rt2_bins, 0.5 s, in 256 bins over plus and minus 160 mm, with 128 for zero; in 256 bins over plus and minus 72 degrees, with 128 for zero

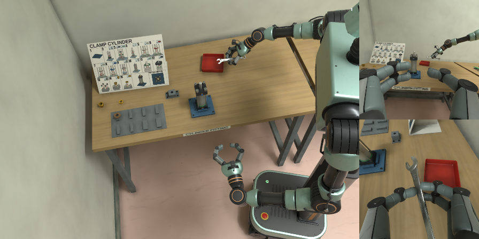R 490 -505 968, 66 16 -73, 25 -97 0, 5, tips 0 -13 130, 12 10 129, -12 8 131. L 422 94 1081, 37 -92 10, -93 -37 0, 29, tips 0 24 129, 12 -23 131, -12 -23 131. Base. Camera 371 761 2317, 19 -52 -84, -97 -21 -9

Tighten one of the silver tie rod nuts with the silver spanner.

0 114 106 103 138 111 104 255 128 129 127 128 129 130 128 125 127 128 128 128 128 128 128 196 128 128 128 128 128 128 128 128 128 128 128 128
